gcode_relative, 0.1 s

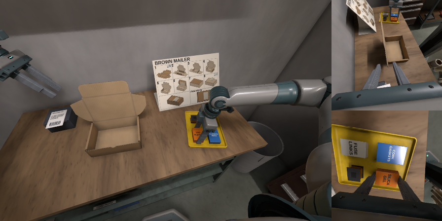R 469 -276 879, 3 14 -99, -97 26 0, 74. L 664 319 1131, -10 -54 -84, -99 5 9, 44. Base. Head -14 46. Camera 134 -19 1467, 67 -17 -72, -24 -97 0

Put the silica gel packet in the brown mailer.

T1 G91 G1 X0.8 Y1.2 Z20.1 A0.0 B0.1 C-0.3 S65.8
